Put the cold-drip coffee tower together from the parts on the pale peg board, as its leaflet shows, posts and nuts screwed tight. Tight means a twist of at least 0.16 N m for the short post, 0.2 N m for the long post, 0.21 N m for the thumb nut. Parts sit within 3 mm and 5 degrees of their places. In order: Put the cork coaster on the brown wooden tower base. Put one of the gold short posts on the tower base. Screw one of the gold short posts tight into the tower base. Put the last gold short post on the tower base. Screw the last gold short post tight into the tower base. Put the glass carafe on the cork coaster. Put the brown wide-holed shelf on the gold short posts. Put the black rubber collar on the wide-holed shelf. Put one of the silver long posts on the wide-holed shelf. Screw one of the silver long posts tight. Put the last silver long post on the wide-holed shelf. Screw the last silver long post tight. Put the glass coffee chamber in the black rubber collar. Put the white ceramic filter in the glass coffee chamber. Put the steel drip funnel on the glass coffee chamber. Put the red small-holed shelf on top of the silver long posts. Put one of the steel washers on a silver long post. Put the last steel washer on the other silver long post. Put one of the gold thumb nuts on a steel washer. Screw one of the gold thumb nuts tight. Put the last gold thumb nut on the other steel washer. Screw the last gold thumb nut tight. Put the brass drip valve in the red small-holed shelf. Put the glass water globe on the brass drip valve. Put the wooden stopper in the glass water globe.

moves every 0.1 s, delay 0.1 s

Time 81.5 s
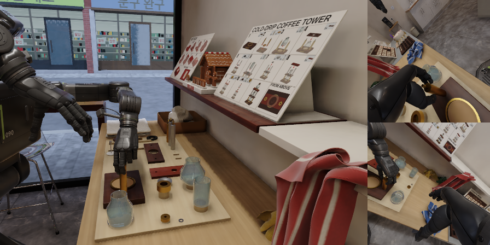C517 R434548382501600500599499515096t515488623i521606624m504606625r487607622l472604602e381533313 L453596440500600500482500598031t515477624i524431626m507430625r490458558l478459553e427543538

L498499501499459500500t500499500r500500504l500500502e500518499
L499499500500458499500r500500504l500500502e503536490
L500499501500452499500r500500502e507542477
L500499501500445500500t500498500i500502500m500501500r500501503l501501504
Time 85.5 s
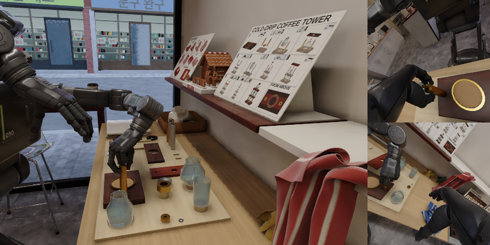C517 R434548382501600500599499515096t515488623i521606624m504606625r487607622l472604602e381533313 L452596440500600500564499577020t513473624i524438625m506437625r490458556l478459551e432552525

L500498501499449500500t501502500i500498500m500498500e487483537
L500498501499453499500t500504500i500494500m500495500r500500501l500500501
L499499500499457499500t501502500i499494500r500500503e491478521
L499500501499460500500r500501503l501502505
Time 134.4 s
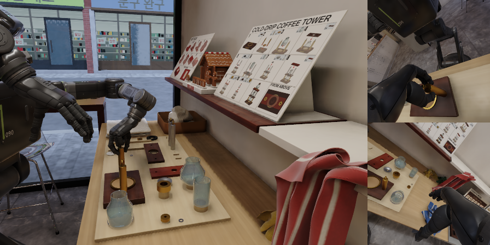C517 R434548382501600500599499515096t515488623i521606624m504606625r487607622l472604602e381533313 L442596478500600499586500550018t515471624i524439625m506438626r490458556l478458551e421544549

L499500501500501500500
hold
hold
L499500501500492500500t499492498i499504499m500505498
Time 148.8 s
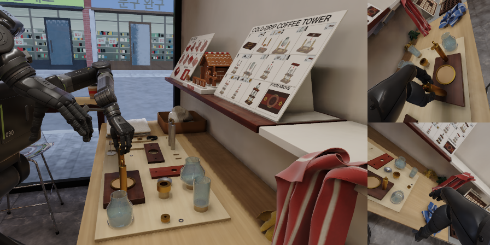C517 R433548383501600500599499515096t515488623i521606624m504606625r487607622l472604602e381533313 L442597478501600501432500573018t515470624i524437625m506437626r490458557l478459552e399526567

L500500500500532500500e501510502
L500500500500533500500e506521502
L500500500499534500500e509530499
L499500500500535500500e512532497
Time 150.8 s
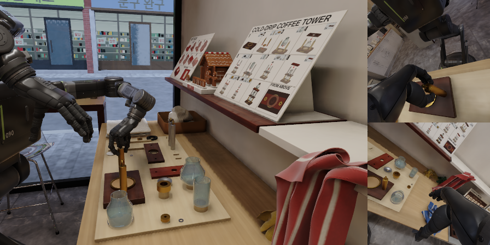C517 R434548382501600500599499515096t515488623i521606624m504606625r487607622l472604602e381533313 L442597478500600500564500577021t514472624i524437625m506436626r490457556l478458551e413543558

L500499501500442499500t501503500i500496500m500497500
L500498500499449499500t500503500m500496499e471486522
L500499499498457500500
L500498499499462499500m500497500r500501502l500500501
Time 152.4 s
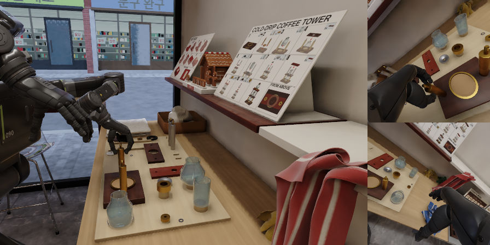C517 R434548383501600500599499515096t515488623i521606624m504606625r487607622l472604602e381533313 L442597478500600499414500449023t515473624i523434625m507435625r490459566l479461560e425532541

L499498502502449500500t500501500i500503500m500505500e516483459
L499499502501466500500i500503500m500501500
L499499502500487501500i500504500
L499500501500505501500
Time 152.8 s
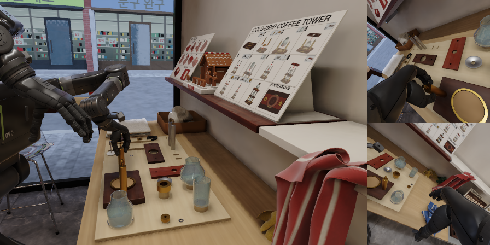C517 R434548382501600500599499515096t515488623i521606624m504606625r487607622l472604602e381533313 L442597479501600500461501408022t515474624i523437625m507437626r490459566l479461560e430529530

L499500500500526501500i500504500
L499500500500546500500t500495499i500500499m500502499e486490525
L499499501500557500500t501491498i500502499m500505498r500500498l500500498
L498498501500560500500t501490498i499503499r500500497l501500497
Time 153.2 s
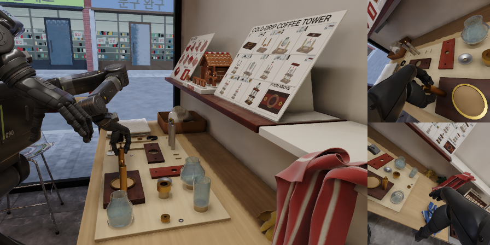C517 R434548382501600500599499515096t515488623i521606624m504606625r487607622l472604602e380532313 L443597478500600500423500436020t515473624i524438625m507438625r490459566l479461560e424526540

L498500501500560500500t500490498i499504499m499505498e463502554
L499500501500559500500t499490498i499505499m499506498r500500497l501499497
L499499501500555500500r500500497e456506547
L499499501499550499500t498491497l500500498
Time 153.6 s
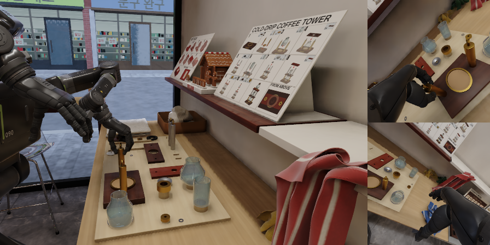C517 R433548383501600500599499515096t515488623i521606624m504606625r487607622l472604602e381533313 L442597478500600501401500517018t517471624i524438625m506438625r490459562l479460556e408527561

L499500501499545500500i499506498r500500497l500500498
L499500501499541500500e479497514
L499500501499536500500t497492498r499499497l500499498
L499499502499533500500
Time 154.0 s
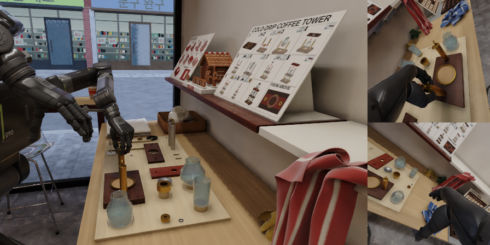C517 R433548383501600500599499515096t515488623i521606624m504606625r487607622l472604602e381533313 L442597478501600501431500572018t516471624i524438625m506438625r491459559l479460553e399527567

L500499502500533501500e500508502
L500499501500534501500r500499498l500499498e504521501
L500499501499536500500e508529500
L500499501499536500500e512533496
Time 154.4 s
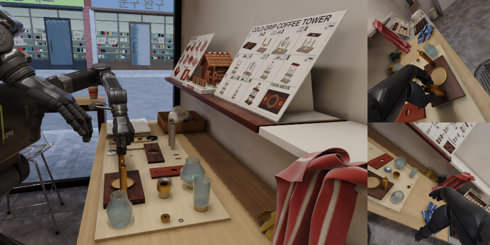C517 R433548383501600500599499515096t515488623i521606624m504606625r487607622l472604602e381533313 L442597478501600501473500596018t515471624i523439625m506438625r490458556l478459551e401534568

L500500501500544501500e520531489
L500500501500553501500
L500500501500560501500
L500500501500561501500e537505463
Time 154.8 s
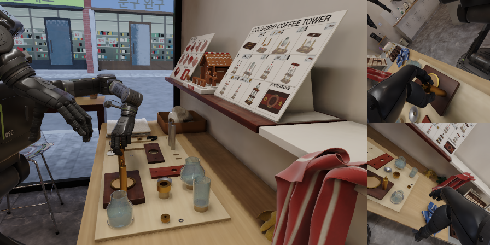C517 R433548383501600500599499515096t515488623i521606624m504606625r487607622l472604602e381533313 L442597478501600500541500591018t515471624i523439625m506438625r490458556l478458551e412543559

L500499500500549501500
L499499500501532501500
L499499500501517501500
hold
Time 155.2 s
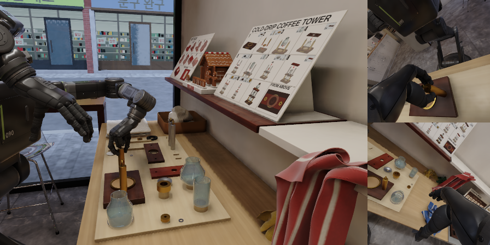C517 R434548383501600500599499515096t515488623i521606624m504606625r487607622l472604602e381533313 L442597479500600499586500551018t515471624i523439625m506438625r490458556l478458551e421544549

L499499501500501500500
hold
Li500504499m500505498r500499500
L500499500500494500500t499496499i500502499m500502499
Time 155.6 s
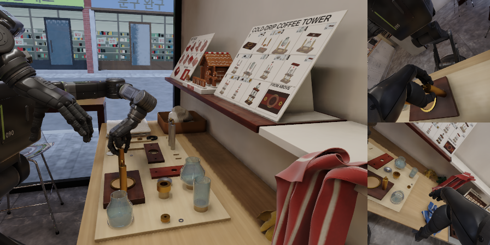C517 R434548383501600500599499515096t515488623i521606624m504606625r487607622l472604602e381533313 L442597479500600500587500549018t515472624i523439625m506438625r490458556l478458551e421544549

L500499500500486500500t500501500i500499500m500499500r500501500
L499500500500471500500r500501500e484498520
L499500500500456500500t501502500i499498500m500499500
L500499501500446500500t501502500i500498500m500498500e466495535
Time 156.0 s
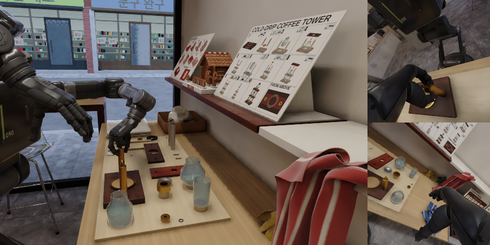C517 R434548383501600500599499515096t515488623i521606624m504606625r487607622l472604602e381533313 L442597478500600500568500573021t514473624i524437625m506437625r490458556l478458551e415544557

L500499501499444499500t500504500i500496500m500496500
L500498500499447499500t500502500e468488526
L499499500499454500500
L499498500499459500500i500498500m500497500r500501502l501502502e480487514
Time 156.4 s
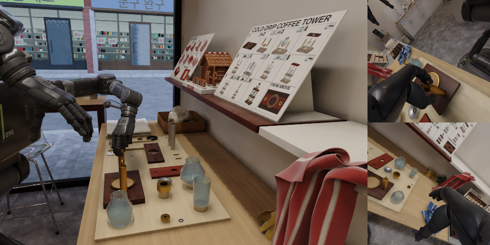C517 R433548383501600500599499515096t515488623i521606624m504606625r487607622l472604602e380533313 L442597478500600500497500600028t515476624i524433625m506433625r490458556l478458551e402540567

L499499500500462500500i500498500r500501506l501502505
L499499500500463500500r500501505l500501504
L499499500500463499500l500501503e497508503
L499499500500461499500r500499504l500500503e503521500
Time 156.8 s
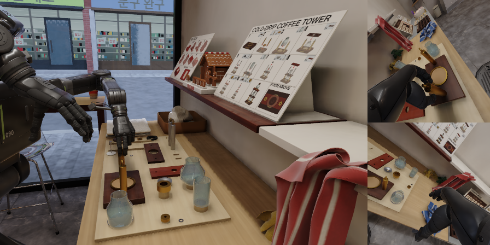C517 R433548383501600500599499515096t515488623i521606624m504606625r487607622l472604602e381533313 L442597478500600500445500584030t515476624i524431625m506430625r490460561l479460555e398538570

L500499500500457500500l500500503e513528492
L501499500499453500500l500500503
L501500501500448500500r500500502
L501499500500444499500t500497500i500503500m500504500r500501502
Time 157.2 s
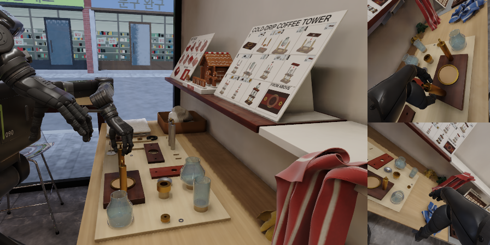C517 R433548383501600500599499515096t515488623i521606624m504606625r487607622l472604602e381533313 L442597479500600500406500534030t515476624i524431625m506430625r490459565l478461559e407546564

L500499500501442500500t500496500i500504500m500505500
L499499500501442500500t500496500i500504500m500505500e546492445
L499499500501443501500t500496500i500504500m500505499e538471446
L500498501502447500500i500504500m500505499e529463451
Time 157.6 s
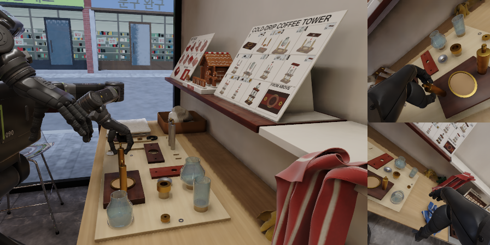C517 R434548383501600500599499515096t515488623i521606624m504606625r487607622l472604602e381533313 L442597478501600499412500453022t515472624i524435625m506436625r490460566l478461559e425543543

L499498501502461500500t500501500i500504500m501500500e517472465
L499499501502478501500t501499500i499500500m501500500e508479480
L499499502501498501500t501494499i499501500m500503499r500500499e500482494
L499500502500517501500t501491498i499503499m499505498r500500497l501500498e494488507
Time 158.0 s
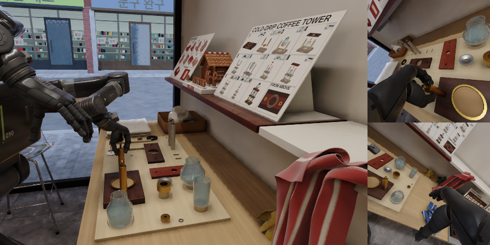C517 R434548382501600500599499515096t515488623i521606624m504606625r487607622l472604602e381533313 L442597478501600501443501418021t515473624i523437625m507436626r490460566l478461559e429533534

L499500502500537501500
L499499502500550500500t499492498i500504499r500500497l501499497e476493540
L499499501500556500500t499491498r500500497
L499499501500557500500t498489497i500505498l500500498
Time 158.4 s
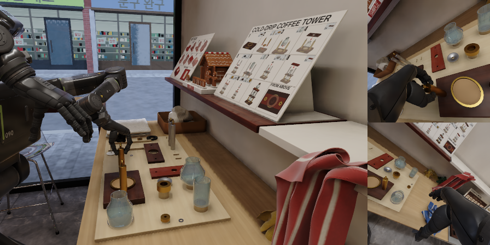C517 R434548382501600500599499515096t515488623i521606624m504606625r487607622l472604602e380532313 L442597478500600500408500462019t516471624i524438625m506437625r491460563l479460556e420530549

L499499501500556500500i499505498m500504498r500500497l500500498e456505551
L499500501500554499500t498490497l500500498
L499500501500549499500r499500497l500499498e464502531
L500499501499545500500l500499498
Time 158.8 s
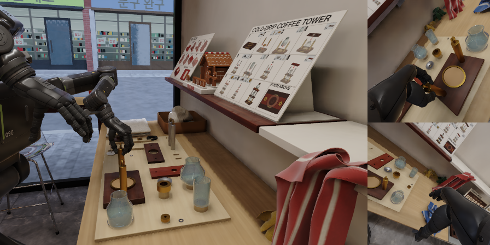C517 R433548383501600500599499515096t515488623i521606624m504606625r487607622l472604602e381533313 L442597478500600501408500539018t516470624i524438625m506437625r491460560l479460554e404532565

L500499501499541500500
L500499501499538500500t498491498r500499498l500499498
L500499501499536500500
L501499501499535500500
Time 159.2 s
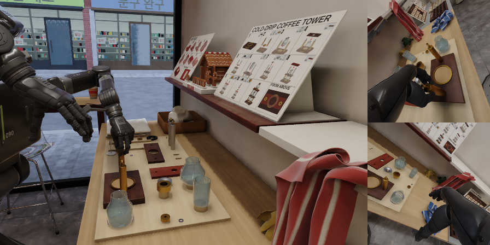C517 R433548383501600500599499515096t515488623i521606624m504606625r487607622l472604602e381533313 L442597478500600501445500584018t515470624i523438625m506437625r490459557l478459551e399532569

L501499501500537500500r500498499e509517496
L500499500500540500500e513529495
L500499500499543500500
L500499501499549500500
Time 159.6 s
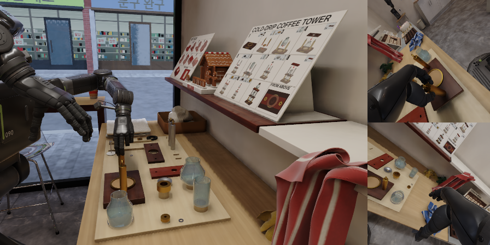C517 R433548383501600500599499515096t515488623i521606624m504606625r487607622l472604602e381533313 L442597478501600501497500600018t514470624i523438625m506437625r490458556l478458551e404540566

L500499500500554500500
L499499500500557501500
L499499500500553501500e533503465
L499499500500539501500
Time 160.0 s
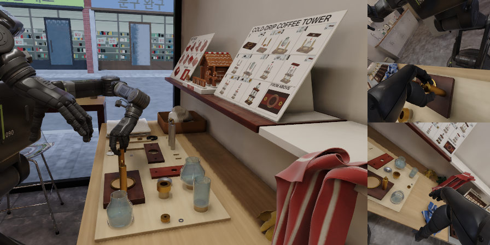C517 R434548383501600500599499515096t515488623i521606624m504606625r487607622l472604602e381533313 L442597479501600499569500573018t514470624i523438625m506437625r490457556l478458551e417544554

L499499500500524500500
L499499500500511500500
Lt496490497m501504499
L499499500
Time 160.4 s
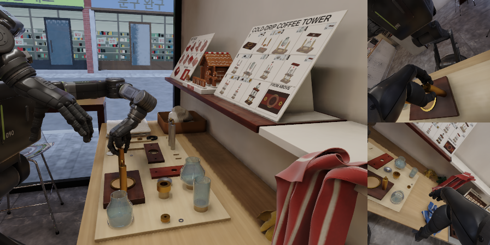C517 R434548383501600500599499515096t515488623i521606624m504606625r487607622l472604602e381533313 L442597479500600499587500549018t516471624i523438625m506437625r490457556l478458551e421544549

hold
L499499500501498500500t497493498i500503499m500503499
L499499500500491500500t499498500i500501500m500501500
L499499500500482500500t500501500i500499500m500499500
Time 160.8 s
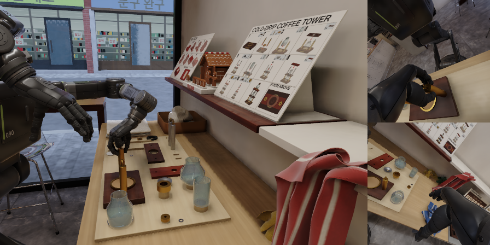C517 R434548383501600500599499515096t515488623i521606624m504606625r487607622l472604602e381533313 L442597479500600500586500551018t516471624i524438625m506437625r490457556l478458551e420544550

L499499500500472500500t500501500i500498500m500498500e484497519
L500499500500464500500t500502500i500497500m500498500
L499499501500460499500t501502500i500497500m500497500
L499499501499462499500t500503500i500497500m500497500
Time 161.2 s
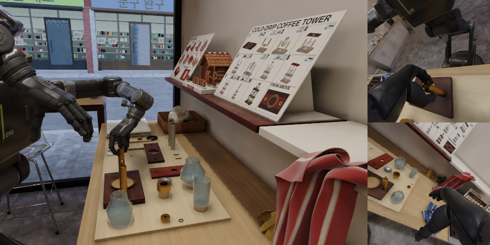C517 R434548383501600500599499515096t515488623i521606624m504606625r487607622l472604602e381533313 L442597478500600500555500583023t516473625i524435625m506435625r490457556l478458551e412543559

L499498500499471500500i500497500m500497500r500500503l500501503e480495519
L500499500499480500500t499494499i500503500m500504500r500502510l501503509
L500499500500490500500
Lt499494500m500505500
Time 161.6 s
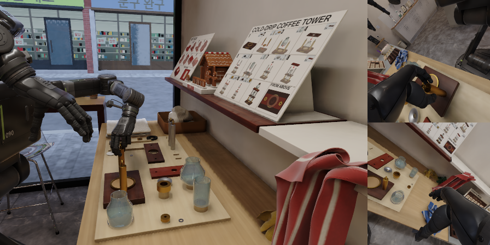C517 R433548383501600500599499515096t515488623i521606624m504606625r487607622l472604602e381533313 L442597478501600499520500598023t515472624i524435625m506434625r490459562l479461557e406542564

Lt500501500i500504500m500505500
L499500500500504500500t500495499i499502500m500503499
L499500500500515500500t501484495i499506498m500506497r500500498l500499498
L499500501500525500500t502478493i498508497m499509496r500500497l501500497
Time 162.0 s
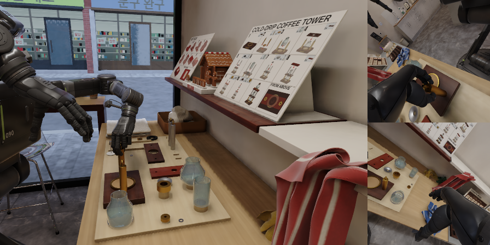C517 R433548383501600500599499515096t515488623i521606624m504606625r487607622l472604602e381533313 L442597478500600500523500597019t515472624i524437625m506437625r490459566l479461560e408542563

L499500501500529500500t501482495i499507498m499507497r500500497l501500497
L498499500500529500500t499481493i499509497m500509496r500500497l501500497e518500482
L498499500500529500500t498479493i499511497m500510496r500500497
L498499500500530500500t497476491i498512496m500511495r500500497l500500498
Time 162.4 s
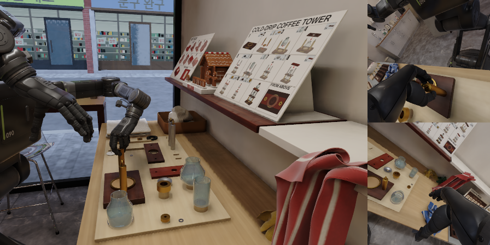C517 R434548383501600500599499515096t515488623i521606624m504606625r487607622l472604602e381533313 L442597479500600499560500580016t519469624i524437625m505438625r490459562l479461556e415543556

L498499500501530500500i498512496r500500497l500500498
L498499500501527500500t495477491m501510496l500500498e516498480
L498499500500516500500t493477491r500499497l500499498
hold
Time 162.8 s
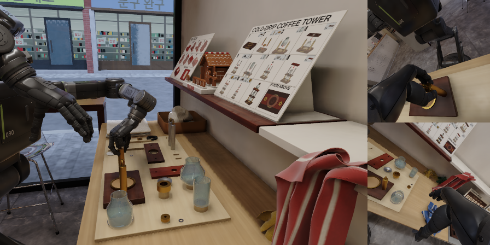C517 R434548383501600500599499515096t515488623i521606624m504606625r487607622l472604602e381533313 L442597478500600499587500550015t522468624i523438625m505439625r490460558l479461553e421543549

Lt490477491l500499499
hold
L499499501501498500500t495485495i499507498m500506497r500499499
L499499501501491500500t498496499i500502499m500502499r500499500
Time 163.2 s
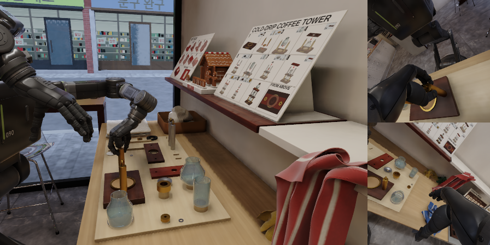C517 R434548383501600500599499515096t515488623i521606624m504606625r487607622l472604602e381533313 L442597478500600499587500550015t522469624i523438625m505439625r490459557l479459552e421543549

L498499501500482500500t500501500i500499500m500499500r500501500
L499500501500472500500t500501500i500498500m500499500r500501500
L499500501500464500500t501501500i500498500m500498500e479497524
L499500500499461500500t501501500i500497500m500498500
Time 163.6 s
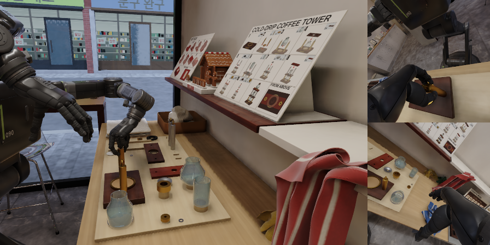C517 R434548383501600500599499515096t515488623i521606624m504606625r487607622l472604602e381533313 L442597478500600500561500579020t522471624i524436625m505436625r491459557l479459552e415543557

L500499500499462499500t498504500i500496500m500495500r500501502l500500502
L500498500499470499500t496504500i500496500m501495500r500500504l501502503
L499498500499480500500t493496500i500503500m501504500r499500509l500501507
L499499500500490500500t495495500i500503500m501504500l500501506
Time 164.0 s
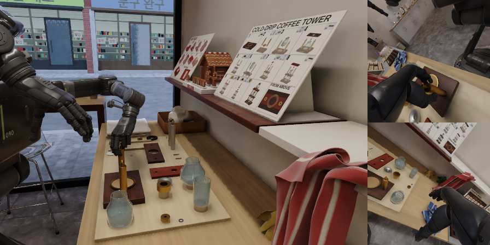C517 R433548383501600500599499515096t515488623i521606624m504606625r487607622l472604602e381533313 L442597478500600499522501598026t518474624i524433625m506433625r490460561l479461556e407543564

L500499500500497500500t497495500i500504500m500505500
L500499500t499500500i500504501m500501500
L500499500500504500500
L499500500500515500500i500505500e510498491
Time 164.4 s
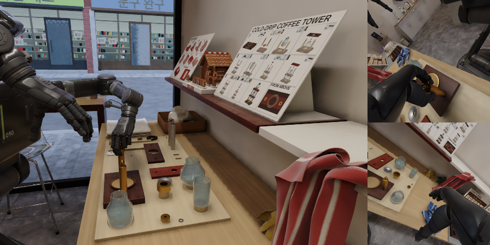C517 R433548383501600500599499515096t515488623i521606624m504606625r487607622l472604602e381533313 L442597478500600499521501598021t516473625i524437626m506436625r490459566l478461559e406542564

L499500500500525500500t500490497i499504498m500504498r500500499
L500499500500528500500t501477493i498509496m499510496r500500497l501499498
L500499500500529500500t502469488i498513495m499514494
L500499499500530500500t501468487i498515494m499514494r500500497l501499497
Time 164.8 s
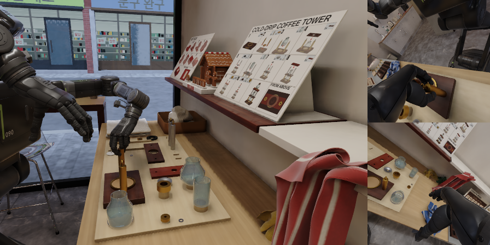C517 R434548383501600500599499515096t515488623i521606624m504606625r487607622l472604602e381533313 L442597478500600499556501583016t518469624i524439625m506438625r490459564l479460558e413543558

L500499499500530500500r500500497e520499478
L499499499501530500500t497470487l500500498
L498499499501526500500t494471487r500500497l500500498
L498499499500516500500t492471488i496516494l500500498
